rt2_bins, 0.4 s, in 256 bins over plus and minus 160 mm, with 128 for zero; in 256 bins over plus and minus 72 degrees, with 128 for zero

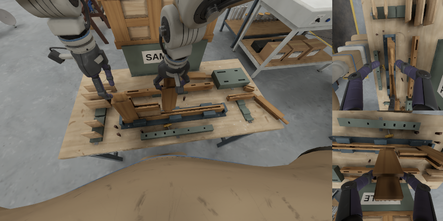R 391 -62 274, 22 3 -98, 0 100 3, 52, tips 0 -35 146, 0 34 147. L 378 147 312, 0 2 -100, 100 -1 0, 37, tips 0 27 146, 0 -26 146. Base. Camera 110 -8 609, 47 -7 -88, -13 -99 0

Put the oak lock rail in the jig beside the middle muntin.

0 128 131 125 128 128 128 180 128 128 128 128 128 128 128 128 128 128 128 128 181 128 128 128 128 128 128 128 128 128
